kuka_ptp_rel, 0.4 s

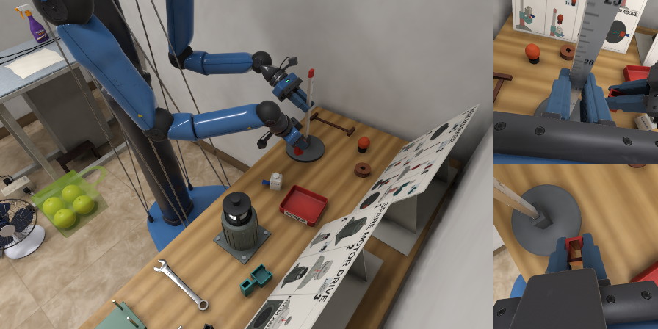R joints -31 10 86 15 -65 -27, 510 109 114, 32 48 -82, 83 -56 0, 19. L joints 8 -21 120 27 -41 149, 493 204 202, 86 -19 -47, -21 -98 0, 17. Torso joints 785. Base. Camera 760 -651 855, -37 58 -72, 88 46 -8

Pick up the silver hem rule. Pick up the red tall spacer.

R: GRIP(0.0)
L: PTP_REL {A1 0.24, A2 -0.25, A3 -0.45, A4 0.65, A5 0.51, A6 -0.81}
L: GRIP(0.0)
